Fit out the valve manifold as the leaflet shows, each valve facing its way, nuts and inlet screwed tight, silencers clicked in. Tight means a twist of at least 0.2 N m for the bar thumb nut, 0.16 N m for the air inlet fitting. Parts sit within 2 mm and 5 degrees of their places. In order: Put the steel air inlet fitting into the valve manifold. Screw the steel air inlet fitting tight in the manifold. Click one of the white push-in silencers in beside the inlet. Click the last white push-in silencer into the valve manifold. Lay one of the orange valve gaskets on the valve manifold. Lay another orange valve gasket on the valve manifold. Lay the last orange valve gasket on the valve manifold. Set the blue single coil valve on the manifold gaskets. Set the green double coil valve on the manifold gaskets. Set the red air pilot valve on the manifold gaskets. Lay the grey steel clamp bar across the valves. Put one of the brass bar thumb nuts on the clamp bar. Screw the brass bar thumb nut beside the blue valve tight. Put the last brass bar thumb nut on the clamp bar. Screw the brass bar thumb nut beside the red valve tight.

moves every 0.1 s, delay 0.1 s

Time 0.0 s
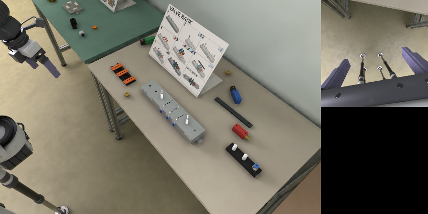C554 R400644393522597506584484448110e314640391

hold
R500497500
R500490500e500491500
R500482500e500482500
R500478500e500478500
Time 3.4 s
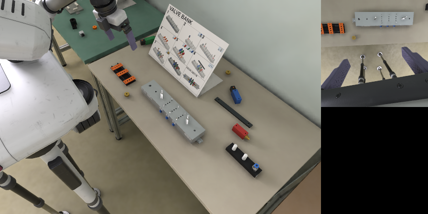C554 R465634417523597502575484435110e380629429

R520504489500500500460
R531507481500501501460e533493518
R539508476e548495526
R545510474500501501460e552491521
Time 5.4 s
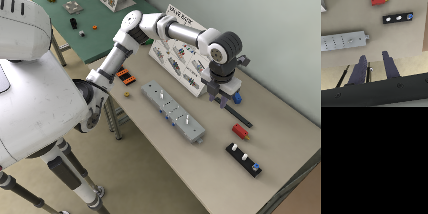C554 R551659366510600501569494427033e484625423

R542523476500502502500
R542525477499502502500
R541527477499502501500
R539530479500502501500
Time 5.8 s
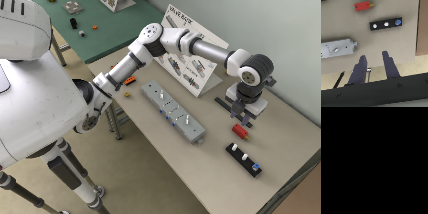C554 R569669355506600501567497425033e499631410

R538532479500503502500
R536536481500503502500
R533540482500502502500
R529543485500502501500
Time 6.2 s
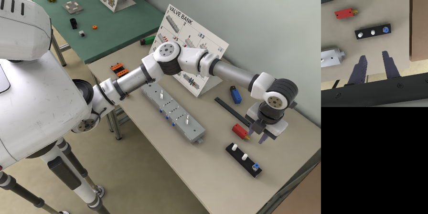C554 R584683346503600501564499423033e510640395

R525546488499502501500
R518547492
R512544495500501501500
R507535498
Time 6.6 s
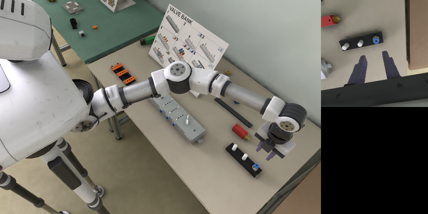C554 R593703341500600500562500422033e516650387

R504525499
R501515501
R500507500
hold
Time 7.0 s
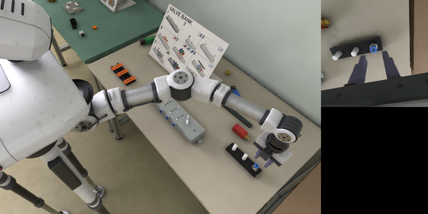C554 R594712340500600501562501421033e517654387

hold
hold
R499511501
R498522501
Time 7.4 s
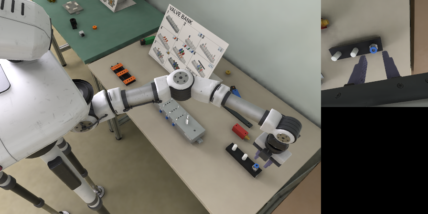C554 R594714340500600500562500421033e517655387

R499526501
R500522501500500499500
R499519501
R499517501
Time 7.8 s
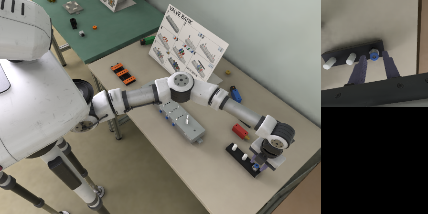C554 R594723341501600501562500421033e517659389

R500517500
R501515500
R500509499
hold
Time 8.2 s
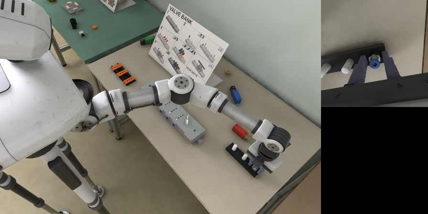C554 R594729341501600500562500421033e517662389

R500500500
R500500501500500500467
R500500500
hold
hold
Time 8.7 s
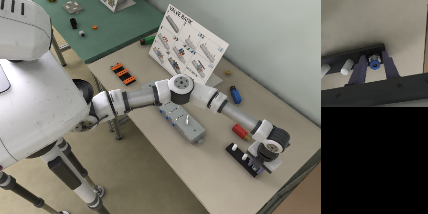C554 R594729341501600500561500421024e517662389

hold
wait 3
R500497500
R500493500
R500490500
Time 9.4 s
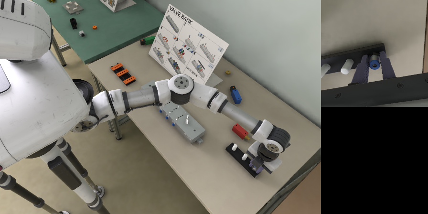C554 R594728341501600500561500421023e517662389

R500488500
R499486501500499500500
R499484501500498500500
R497485502500498500500
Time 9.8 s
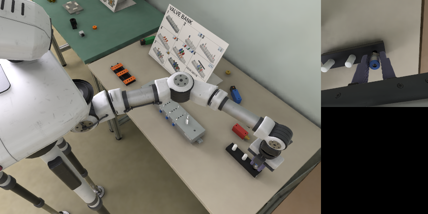C554 R593722341501600501563500422023e516659389

R496487503500498500500
R498492503
hold
R500500500
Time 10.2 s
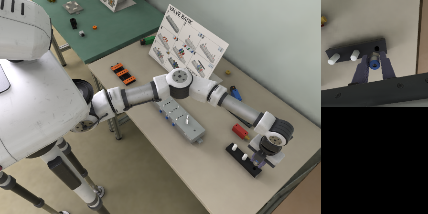C554 R592719342501600501564500423023e516657391

hold
R498498502
R493491509500498500500
R486483517500495500500
R476480528500493501500
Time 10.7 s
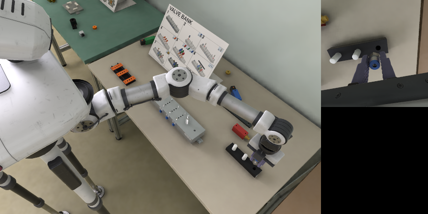C554 R589715345501600501566500425023e514654396

R469481537500492501500
R465486543500492501500
R464490544500492501500
R464493544500493501500
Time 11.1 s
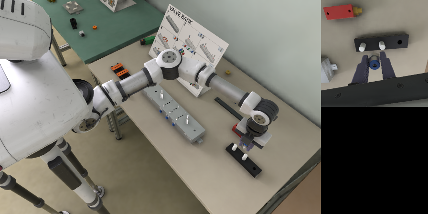C554 R575709362501600501575500434023e502648416

R464495544500493501500
R464497544500493501500
R464498544500494501500
R463499544500494500500
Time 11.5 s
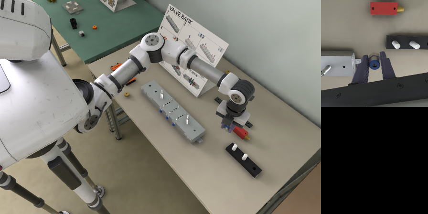C554 R562707379501600501580500440023e485645432

R462500544500494500500
R462501543500494501500
R462501543500494501500
R462502542500494501500
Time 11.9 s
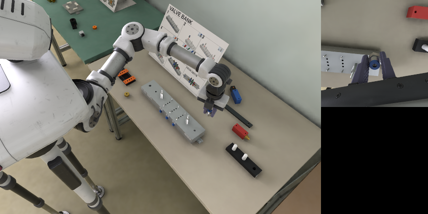C554 R546707397501600501585500448023e465643444

R461502542500494501500
R461503541500494500500
R460504540500494500500
R459504539500494501500
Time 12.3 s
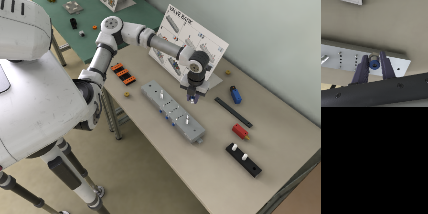C554 R529709414501600501590499456023e442643450

R458505539500494501500
R458506538500493500500e448507502
R457506536500493500500
R456507535500494501500
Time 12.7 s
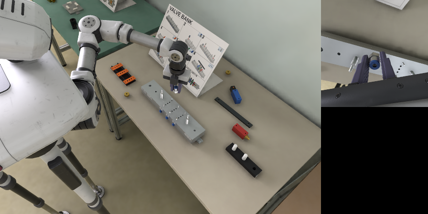C554 R511711431501600500594499465023e420646451

R455508533500494501500
R456510529500493501500
R458511525500493500500
R467511518500494500500
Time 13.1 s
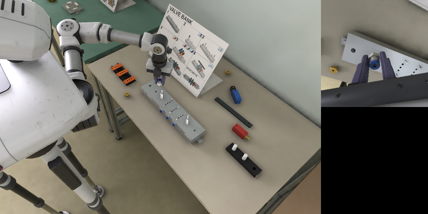C554 R492715444500600500596500474023e400648447

R478511511500495500500
R489508505
R497505501
R500501500
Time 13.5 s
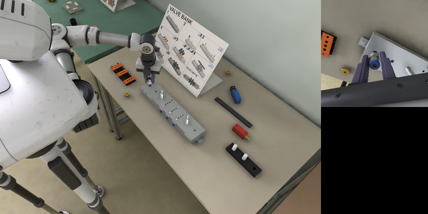C554 R484719448501600500598499479023e394649445

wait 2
R500500500
hold
R501503499
R501506498500499501500
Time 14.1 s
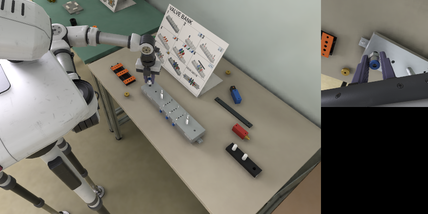C554 R484719448500600500598500479023e394649445

R501507498
R500505499
R500504500
R500504500
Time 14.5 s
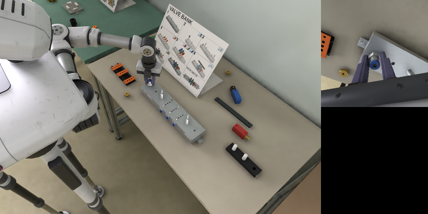C554 R484721447500600500598500480023e395650445

R500505500
R500504500
R500502500
hold
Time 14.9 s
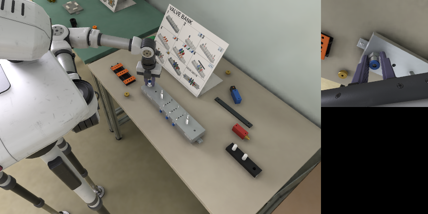C554 R484723447500600500598500480023e395651445

hold
R500502500499522500500
R500502500499544500500
R500502500500553500500
R500502500500554500500e498510501
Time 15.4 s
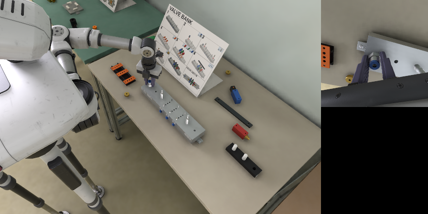C554 R485723447500600500582500443023e395652446

R500502500500554500500
R500502500500554500500
R500502501500555500500
R499502501500555500500
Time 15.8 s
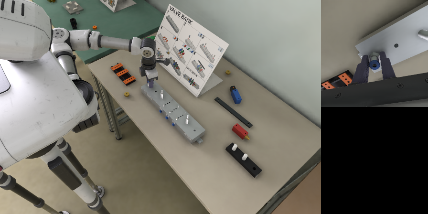C554 R485723447500600500517500402023e394655446

R499502501500554500500
R499502501500554500500
R500502501500554500500
R500502501500554500500
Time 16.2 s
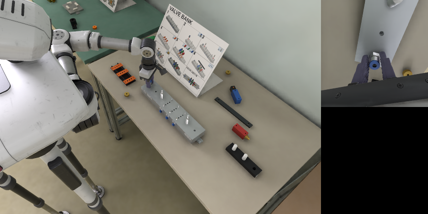C554 R485723447500600500434500425023e394657446

R500502501500554500500
R500502502500554500500
R500502502500554500500e501509501
R500501502500554500500
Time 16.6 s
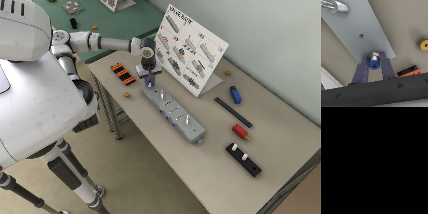C554 R484723447500600499401500484023e394659446

R500501502500554500500
R500501502500554500500
R500501502501554500500
R501501502501554500500
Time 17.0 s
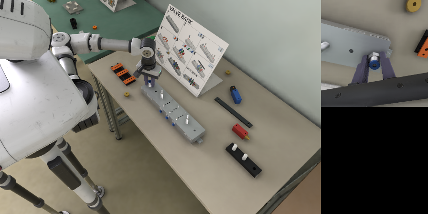C554 R484723447500600499419500558023e394660446

R501501502500554500500
R501501502500551500500
R501501501500533500500
hold
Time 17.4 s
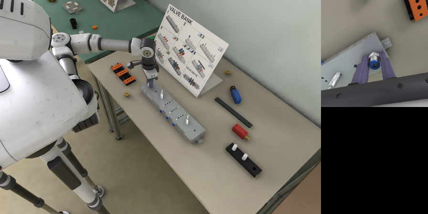C554 R484723447499600499479500598023e394661446

R501501501
hold
R501501501500501499515
R501501501500501499509
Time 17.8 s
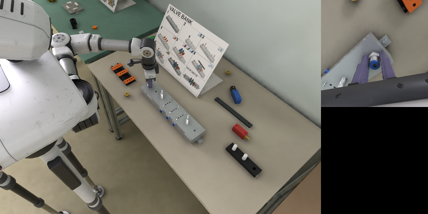C554 R484723447500600499484501599023e394661446

R501501501500500500500
hold
R500500500500496500500
R500500500500478500500
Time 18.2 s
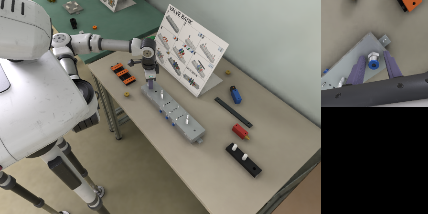C554 R485723447500600499482500598032e394661446

R500500500500458500500e500502500
R500500500500447500500
R500500500500445500500
R500500500500445500500
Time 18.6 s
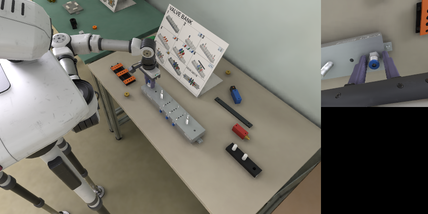C554 R485723447500600499423500564032e394661446

R500500500500446500500
R500500500500446500500
R500500500500445500500
R500500500500445500500
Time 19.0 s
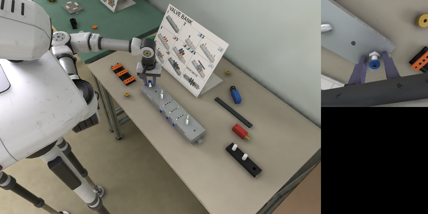C554 R485723447500600500402500478032e394659446

R500500500500445500500e501500500
R500500500500446500500
R500500500500446500500
R500499500500445500500
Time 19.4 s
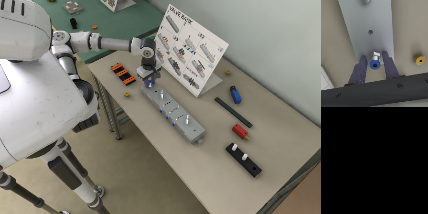C554 R484723447500600500439500421032e394658446

R500499500500445500500
R500500500500446500500
R500500500500446500500
R500500500500445500500e501498500
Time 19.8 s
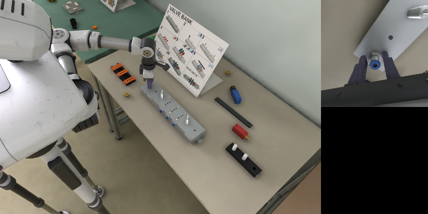C554 R484723447500600499515500401032e394655446

R500500500500445500500
R500500500500445500500
R500500500500446500500
R500500500500446500500
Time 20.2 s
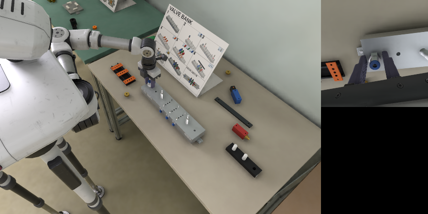C554 R485723447500600499582500443032e395653446

R500500500500445500500
R500500500500445500500
R500500500500446500500e501495499
R500500500500446500500
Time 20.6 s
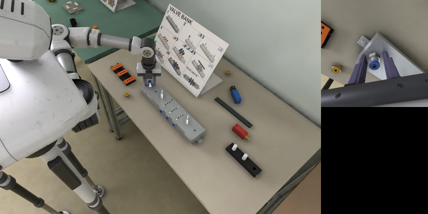C554 R484723447500600499598500519032e395650445

R500499500500449500500
R500499500500467500500
hold
hold
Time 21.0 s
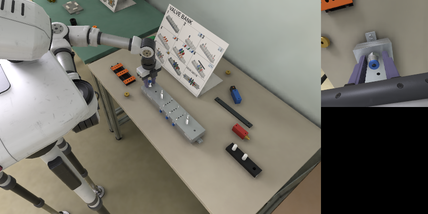C554 R484723447500600500577500563032e395648445

R500500500500500501467
hold
hold
hold
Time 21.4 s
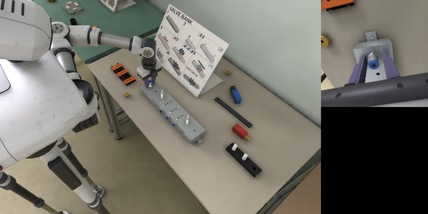C554 R484723447499600500577501564025e396647445

hold
hold
R501500501500504499500
R501500501500523499500
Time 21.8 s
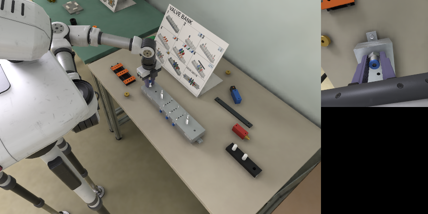C554 R484723447499600499579501562023e396648445

R501500501500543499500
R501500501500553499500
R500500501500555499500
R500500501500555499500e498511501
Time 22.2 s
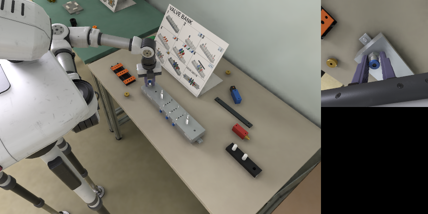C554 R484723447499600499600500497023e395650445

R500500501500555500500
R501500501500555499500
R500500501500555499500
R500500501500555499500
